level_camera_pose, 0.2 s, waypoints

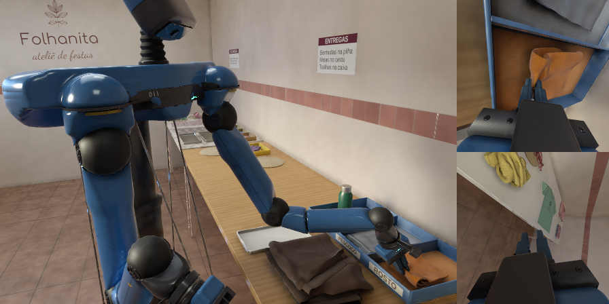R 22 444 402, 76 53 -38, 48 -85 -23, 18. L 545 678 913, 46 88 13, 85 -48 23, 8. Base. Camera 720, -1 28 96, 100 4 0
R505611350576553462548415477018 L636670478546588513585452523008 B500500500

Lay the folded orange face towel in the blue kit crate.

L636670478546588513585453523005
